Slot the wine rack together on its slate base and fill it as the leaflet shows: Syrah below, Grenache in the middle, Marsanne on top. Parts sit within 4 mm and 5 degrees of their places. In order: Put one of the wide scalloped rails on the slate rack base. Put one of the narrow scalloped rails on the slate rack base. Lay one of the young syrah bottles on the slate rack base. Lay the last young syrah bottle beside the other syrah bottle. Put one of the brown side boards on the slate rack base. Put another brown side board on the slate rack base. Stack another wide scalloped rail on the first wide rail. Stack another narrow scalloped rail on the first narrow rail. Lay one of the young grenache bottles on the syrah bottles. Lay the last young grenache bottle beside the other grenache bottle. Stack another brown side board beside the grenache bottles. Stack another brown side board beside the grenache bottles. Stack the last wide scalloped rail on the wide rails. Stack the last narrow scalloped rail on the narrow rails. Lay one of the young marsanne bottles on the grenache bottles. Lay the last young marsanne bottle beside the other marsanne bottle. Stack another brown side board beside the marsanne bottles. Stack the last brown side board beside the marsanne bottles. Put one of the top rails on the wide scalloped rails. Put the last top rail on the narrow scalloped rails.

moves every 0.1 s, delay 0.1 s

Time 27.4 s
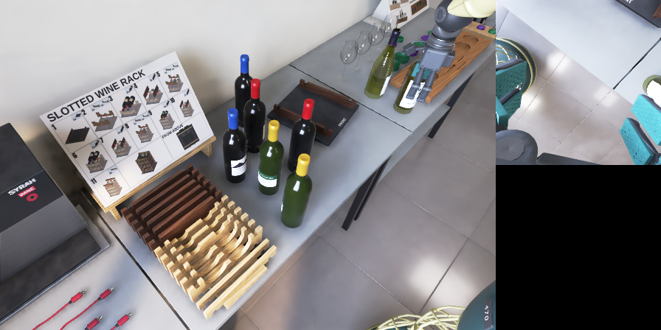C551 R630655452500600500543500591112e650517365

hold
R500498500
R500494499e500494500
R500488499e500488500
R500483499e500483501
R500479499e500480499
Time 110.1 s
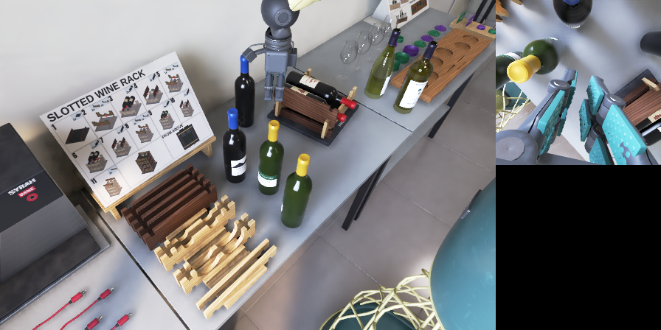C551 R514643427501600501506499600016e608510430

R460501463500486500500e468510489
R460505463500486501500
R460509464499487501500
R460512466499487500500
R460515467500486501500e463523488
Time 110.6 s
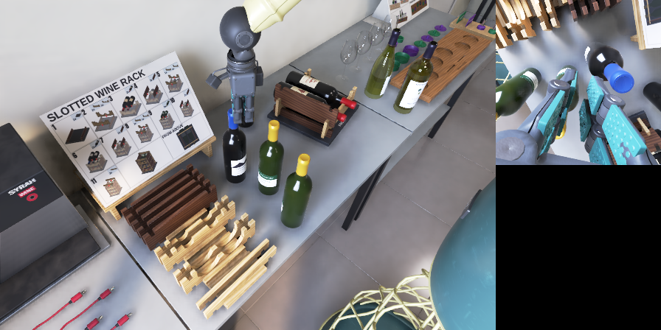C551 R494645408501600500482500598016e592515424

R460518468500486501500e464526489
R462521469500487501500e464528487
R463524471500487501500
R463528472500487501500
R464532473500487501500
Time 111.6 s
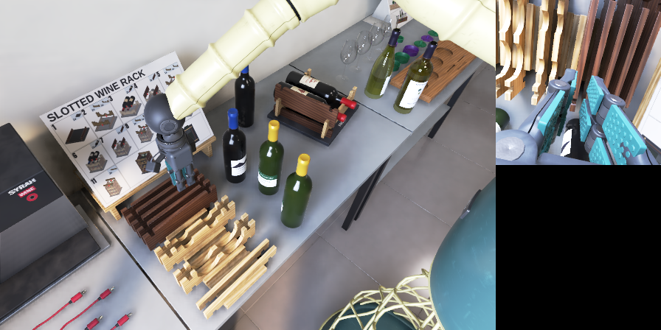C551 R454680377501600500434501575016e550557406

R488545492500495501500e484539492
R494539496500498501500
R499530500
R500516501
hold
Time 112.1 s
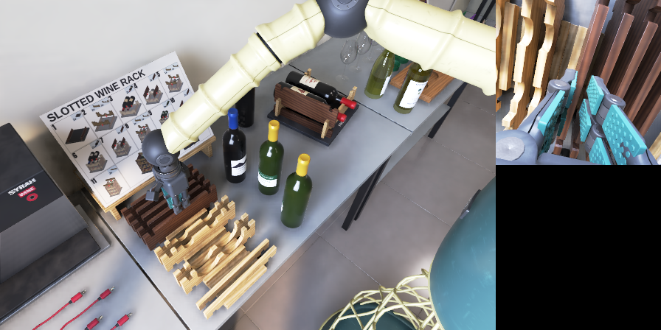C551 R451698375501600500431501572016e545572403

hold
R501500501
hold
hold
R500505499
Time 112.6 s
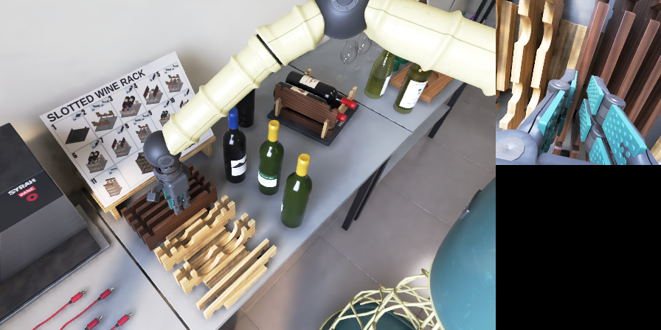C551 R451698375500600500431500572016e545572403

R501512499501499501500
R500519500
R500521501500500500500
R500518501
R501512500
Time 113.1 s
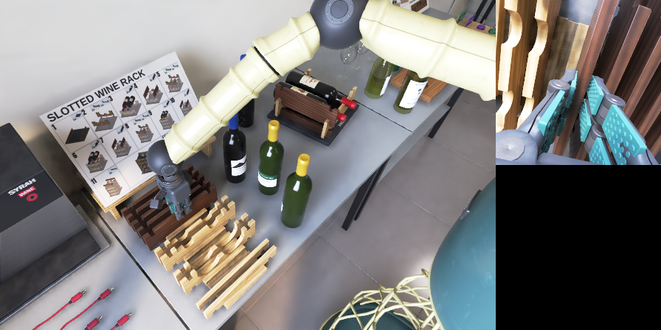C551 R451708375500600500430500572016e543578402

R500505500
hold
hold
R501500500500500500484
hold
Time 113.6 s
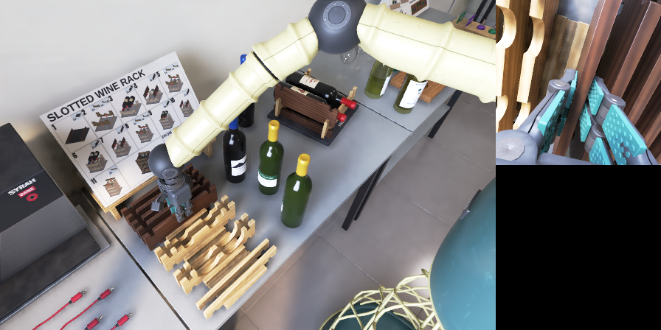C551 R451709375500600500430500572016e543579401

hold
hold
hold
hold
R500488500e502495504
R500476500
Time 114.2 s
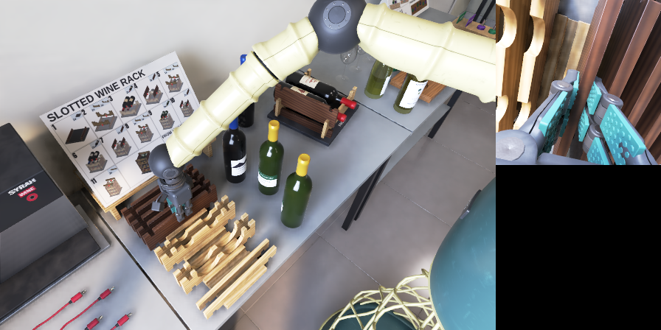C551 R451708375500600500430500572012e544578402

R500464500
R503457500
R506450500500501500500e512463507
R511448500500503499500e516460509
R518449502500505499500
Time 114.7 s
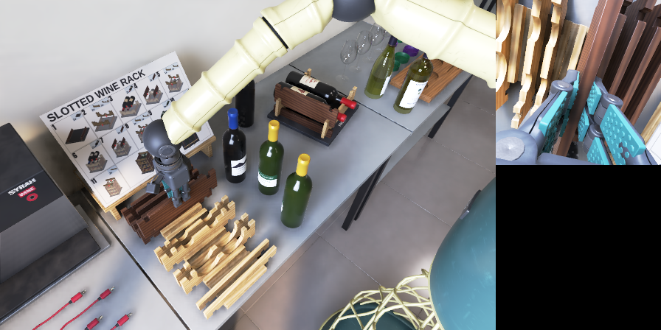C551 R453684376499600501432499573012e549559405

R523450502499507499500
R529453504499509499500
R534456506500510499500e530456511
R537459508500511499500
R539462510499511499500
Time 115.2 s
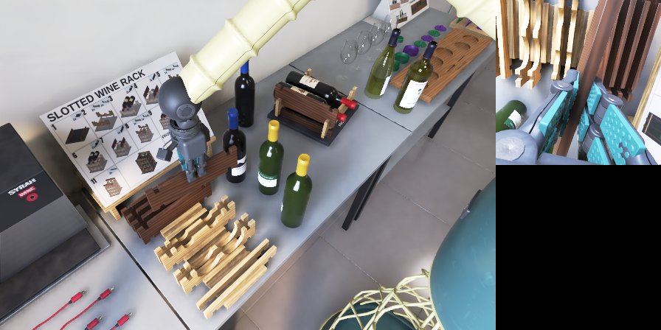C551 R470659378499600501445499584012e564533410

R541465512499511499500
R543468514500511499500
R544470516500511499500e540466511
R544472518500511499500e542470513
R545475521500512499500
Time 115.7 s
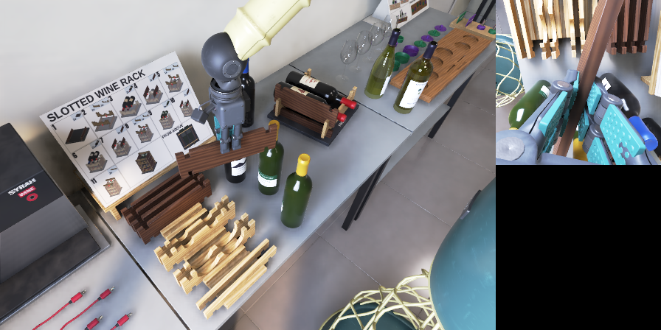C551 R493641387499600501464499593012e586513416

R545478524500512499500
R545480526500511499500
R545482527500511499500e546482513
R544484530500511499500
R543487534499511499500
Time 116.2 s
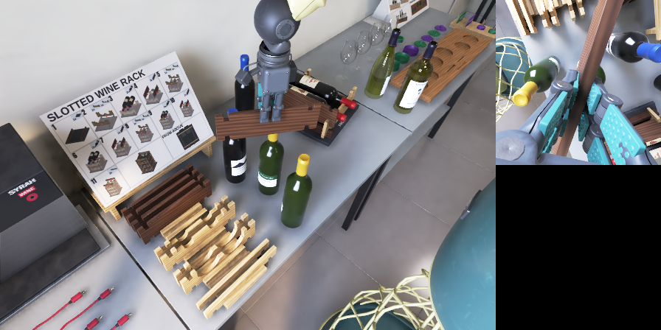C551 R518631401499600501485499599012e612500422

R541489535499511499500
R540491537500511499500e543492511
R538493539501512499500e542495511
R537495540501512499500
R536498541500511499500
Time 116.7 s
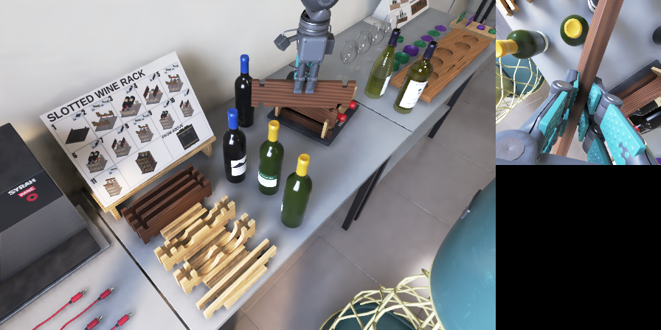C551 R539627422499600500506500600012e635497428

R534499542500511500500e535502510
R532502544500511500500e532504511
R531504545501511499500e529506510
R530505546501511499500
R528506547501512499500
